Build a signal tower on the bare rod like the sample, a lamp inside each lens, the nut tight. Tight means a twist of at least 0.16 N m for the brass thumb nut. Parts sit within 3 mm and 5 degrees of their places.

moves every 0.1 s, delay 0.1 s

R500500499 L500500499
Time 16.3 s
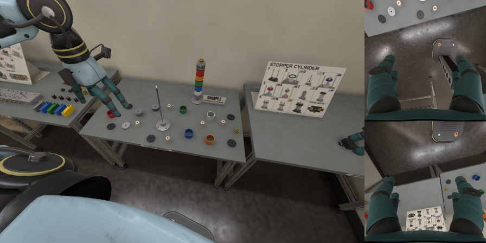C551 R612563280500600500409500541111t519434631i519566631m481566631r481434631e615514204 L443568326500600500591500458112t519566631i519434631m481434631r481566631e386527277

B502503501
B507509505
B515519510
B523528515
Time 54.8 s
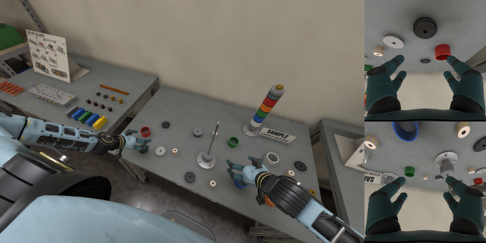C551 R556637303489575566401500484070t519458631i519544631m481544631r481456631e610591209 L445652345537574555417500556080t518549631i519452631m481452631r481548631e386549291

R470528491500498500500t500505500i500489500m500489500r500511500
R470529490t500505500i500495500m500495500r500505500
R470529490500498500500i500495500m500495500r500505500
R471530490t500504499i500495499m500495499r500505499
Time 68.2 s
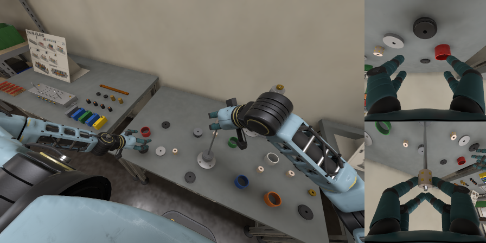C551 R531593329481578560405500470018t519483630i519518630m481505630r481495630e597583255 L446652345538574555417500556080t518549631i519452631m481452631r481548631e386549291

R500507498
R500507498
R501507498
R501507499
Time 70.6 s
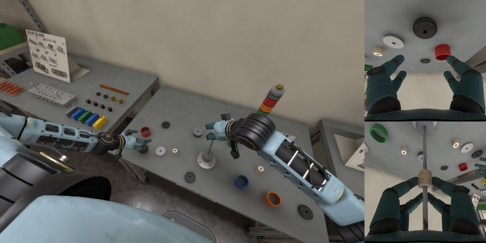C551 R531608329481578560405500470018t519483630i519518630m481505630r481495630e597589249 L446652345538574555417500556080t518549631i519452631m481452631r481548631e386549291

R501506498
R501506498
R501507498
R500507499
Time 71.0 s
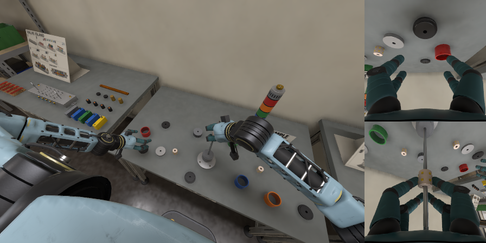C551 R531611329481578560405500470018t519483630i519518630m481505630r481495630e597590248 L445652345538574555417500556080t518549631i519452631m481452631r481548631e386549291

R500507499
R500505498
hold
hold
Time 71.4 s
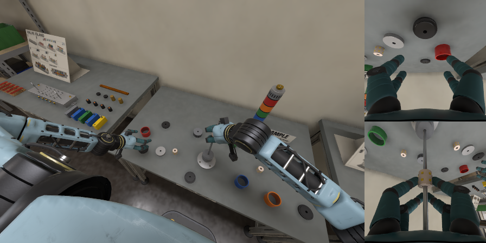C551 R531613329481578560405500470018t519483630i519518630m481505630r481495630e597591247 L446652345537574555417500556080t518549631i519452631m481452631r481548631e386549291

hold
R500501499
R501504499
R501508499
R501513499
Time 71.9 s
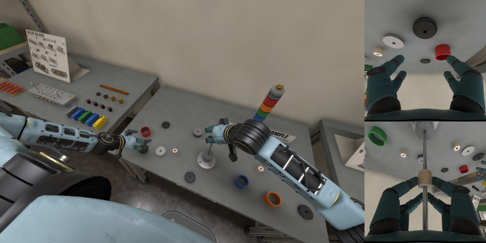C551 R531614329481578560405500470018t519483630i519518630m481505630r481495630e597591247 L446652345538574555417500556080t518549631i519452631m481452631r481548631e386549291

R501517500
R501520500
R501521499
R501522498
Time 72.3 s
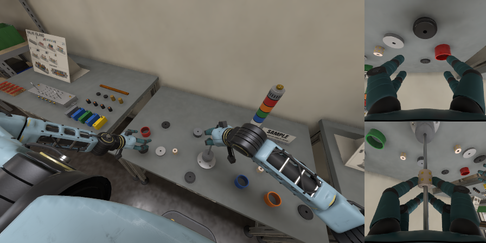C551 R531619330481578560405500470018t519483630i519518630m481505630r481495630e596593245 L445652345538574555417500556080t518549631i519452631m481452631r481548631e386549291

R501523499
R501523499
R501522498
R501522498
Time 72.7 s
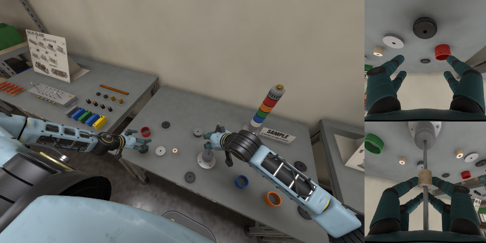C551 R531627330481578560405500470018t519483630i519518630m481505630r481495630e596595243 L446652345538574555417500556080t518549631i519452631m481452631r481548631e386549291

R501522498
R501522499
R501522499
R500523499
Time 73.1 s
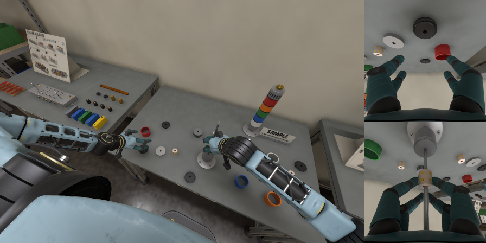C551 R531635329481578560405500470018t519483630i519518630m481505630r481495630e595597241 L446652345538574555417500556080t518549631i519452631m481452631r481548631e386549291

R500523499
R500522499
R500520499
R500517499
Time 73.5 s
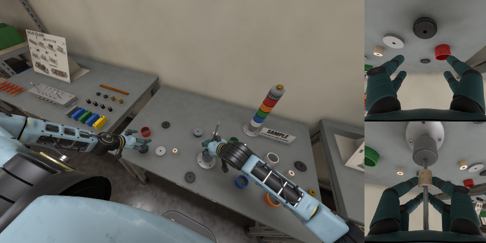C551 R531642330481578560405500470018t519483630i519518630m481505630r481495630e593599240 L446652345537574555417500556080t518549631i519452631m481452631r481548631e386549291

R500513499
R500509499
hold
hold
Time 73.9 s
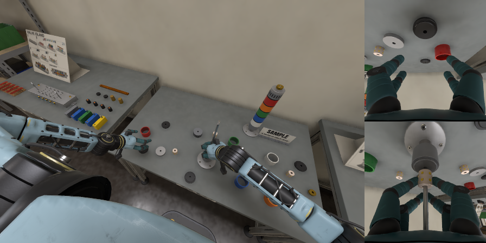C551 R531647330481578560405500470018t519483630i519518630m481505630r481495630e592600240 L446652345537574555417500556080t518549631i519452631m481452631r481548631e386549291

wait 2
R501501499
hold
R501502498
R501502498
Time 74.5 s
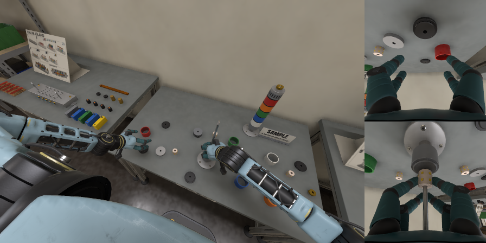C551 R531647330481578560405500470018t519483630i519518630m481505630r481495630e592600240 L446652345538574555417500556080t518549631i519452631m481452631r481548631e386549291

R500503498
hold
R500502499
R500502499
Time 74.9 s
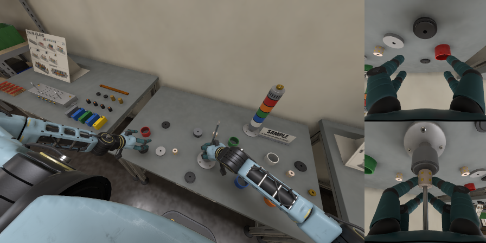C551 R531648329481578560405500470018t519483631i519518630m481505630r481495630e592601239 L446652345538574555417500556080t518549631i519452631m481452631r481548631e386549291

R501502499
R501502498
R501503498
R501504499
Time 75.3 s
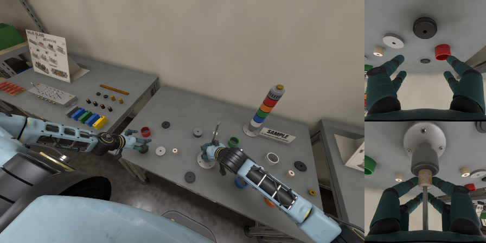C551 R531649329481578560405500470018t518483630i519518630m481505630r481495630e592601239 L446652345538574555417500556080t518549631i519452631m481452631r481548631e386549291

R501499499
hold
hold
hold
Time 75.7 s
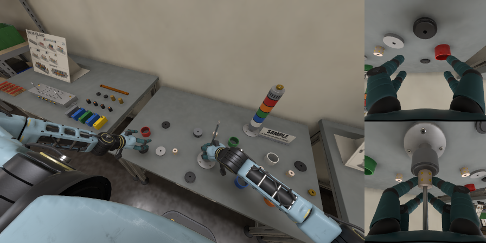C551 R531649330481578560405500470018t518483631i519517630m481505630r481495630e592601239 L446652345538574555417500556080t518549631i519452631m481452631r481548631e386549291

hold
hold
Rt500509497i500486495m500487494r500513494
Rt500502499i500497499m500497499r500503499
Rt500498500i500502500m500502500r500498500
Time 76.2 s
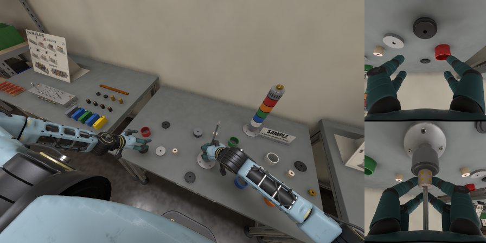C551 R531649329481578560405500470019t518482631i519518630m481506630r481494630e592601239 L446652345538574555417500556080t518549631i519452631m481452631r481548631e386549291

Rt500496500i500503500m500503500r500497500
Rt500494500i500506500m500509500r500491500
Rt500481500i500520500m500526500r500474500
Rt500472501i500530501m500536501r500464501
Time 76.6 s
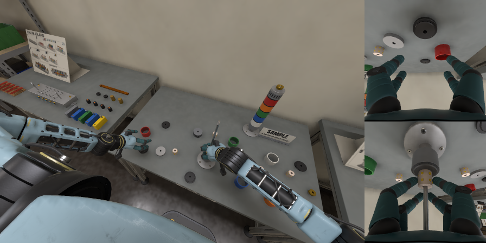C551 R531649329481578560405500470036t518473631i519526631m481516631r481484631e592601239 L446652345538574555417500556080t518549631i519452631m481452631r481548631e386549291

Rt500478500i500524500m500532500r500468500
Rt500489500i500512500
hold
hold
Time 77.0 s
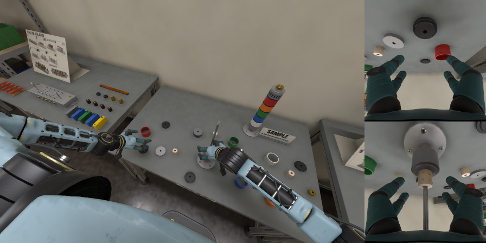C551 R531649329481578560405500470079t518452631i519548631m481546631r481455631e592601239 L446652345538574555417500556080t518549631i519452631m481452631r481548631e386549291

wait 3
R501499495
R503498490
R506496482
R509494473
